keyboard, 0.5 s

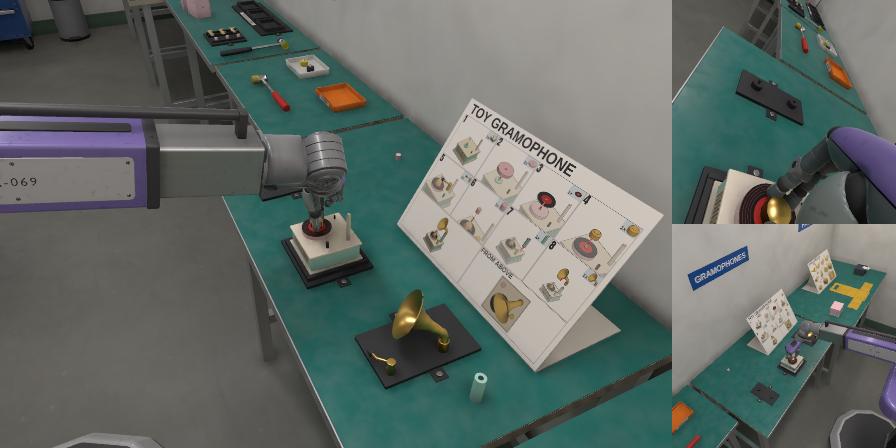R -42 605 782, -1 100 -1, -3 1 100, 17, tips 15 31 121, 24 63 123, 6 63 122, -8 29 64, -17 31 57. Base. Camera 692, 0 62 79, 100 1 0

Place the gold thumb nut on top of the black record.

> a1 f1 e55 x15 thumb 0 1 -1
